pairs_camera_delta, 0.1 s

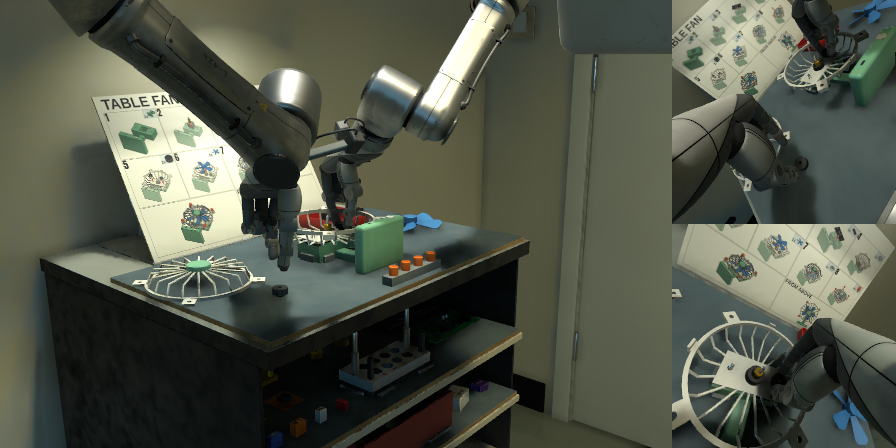R 8 -9 1180, 1 97 23, -56 -19 81, 7, tips 16 32 134, 17 64 135, 7 47 76, -11 44 67. L -78 41 966, 2 97 25, 38 22 -90, 19, tips 14 -26 134, 16 -75 135, 7 -46 80, -11 -44 71. Camera 346, -2 -97 -25

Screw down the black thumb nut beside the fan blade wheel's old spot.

R: position x=+0 y=+0 z=+0 rotation rx=+1.4 ry=+29.2 rz=+6.8 grip=-7 thumb thumb_x=+1 thumb_y=+14 thumb_z=-4 index index_x=+2 index_y=-12 index_z=-4 middle middle_x=+0 middle_y=+0 middle_z=-3 ring ring_x=+0 ring_y=+0 ring_z=-3 | L: position x=+0 y=+0 z=+0 grip=-1 thumb thumb_x=+0 thumb_y=+1 thumb_z=+0 index index_x=+0 index_y=+1 index_z=+0 middle middle_x=+0 middle_y=+0 middle_z=+0 ring ring_x=+0 ring_y=+0 ring_z=+0
